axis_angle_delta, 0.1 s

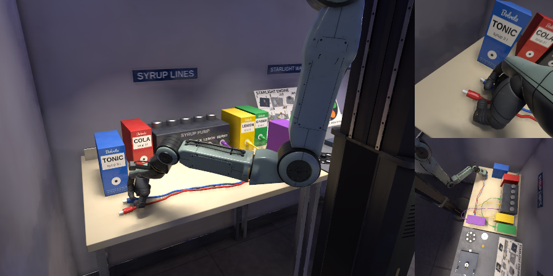R 541 -246 879, 27 10 -96, 36 -93 0, 13, tips 23 33 129, 23 79 130, 8 52 89, -13 48 79. Base. Camera 454 521 1364, -19 -92 -33, -98 21 -1

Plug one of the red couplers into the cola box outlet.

position: 0.2 -0.2 -2.1; rotation: 0.00 0.00 1.00 1.0; gripper: 0.6; thumb: 0.0 0.5 0.0; index: 0.1 -0.5 0.0; middle: 0.0 0.0 0.0; ring: 0.0 0.1 0.0
base: 0.0 0.0 0.0
